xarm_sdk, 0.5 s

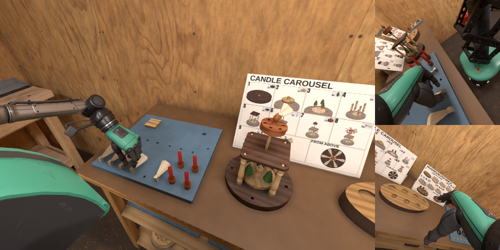R 382 -415 332, 25 0 -97, 97 0 25, 96, tips 15 -12 123, 21 106 124, 4 106 125, -13 107 122, -28 104 102. L 304 472 63, -5 -3 -100, -23 97 -1, 8, tips 16 -30 124, 15 -63 125, 7 -43 74, -10 -40 66, -21 -39 59. Base. Head 36 32. Camera 108 53 508, 64 50 -58, 59 -80 -5
right.set_servo_cartesian([381.7, -415.2, 332.2, 165.3, 0.2, 90.1])
right.set_gripper_position(850)
right.move_thumb(15.0, -12.0, 123.1)
right.move_index(21.1, 105.6, 124.2)
right.move_middle(4.0, 106.2, 125.3)
right.move_ring(-12.5, 106.7, 121.6)
right.move_little(-28.1, 104.4, 102.2)
left.set_servo_cartesian([303.8, 472.2, 63.2, -179.2, -3.4, -166.7])
left.set_gripper_position(69)
left.move_thumb(15.6, -30.4, 124.4)
left.move_index(15.2, -63.3, 125.4)
left.move_middle(6.7, -43.2, 73.7)
left.move_ring(-9.7, -40.4, 65.8)
left.move_little(-21.4, -39.4, 59.4)
base.move(0.0, 0.0, 0.0)
head.move(36.5, 31.9)

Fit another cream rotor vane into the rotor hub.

right.set_servo_cartesian([381.9, -415.1, 332.1, 165.3, 0.2, 90.1])
left.set_servo_cartesian([306.3, 472.1, 42.3, -178.3, -3.0, -167.3])
left.set_gripper_position(93)
left.move_thumb(14.6, -28.4, 124.4)
left.move_index(15.2, -65.2, 125.4)
left.move_middle(6.6, -43.2, 73.9)
left.move_ring(-9.7, -39.9, 66.2)
left.move_little(-21.2, -39.4, 59.5)
base.move(-0.1, 0.0, 0.0)
